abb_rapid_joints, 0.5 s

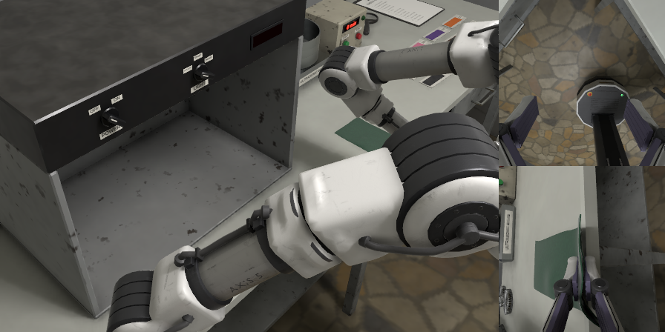R joints 62 37 124 -152 -92 113, 103 -567 869, 6 -83 -56, -47 47 -74, 5. L joints 120 0 68 0 -52 0, 680 247 1120, 0 0 -100, 0 -100 0, 96. Torso joints 838. Camera 595 554 1800, -4 -75 -66, -100 5 1
T_ROB_R: MoveAbsJ [61.9,36.9,123.6,-151.6,-91.6,113.3], vmax, fine, tool0;
T_ROB_R: g_MoveTo 4.9;
T_ROB_L: MoveAbsJ [119.7,0.0,67.9,0.0,-51.7,0.0], vmax, fine, tool0;
T_ROB_L: g_MoveTo 96.0;
Set_torso [838.4];

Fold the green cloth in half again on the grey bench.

T_ROB_R: MoveAbsJ [67.3,44.0,126.3,-157.2,-88.2,104.8], vmax, fine, tool0;
T_ROB_R: g_MoveTo 7.1;
T_ROB_L: MoveAbsJ [119.7,0.0,68.0,0.0,-51.7,0.0], vmax, fine, tool0;
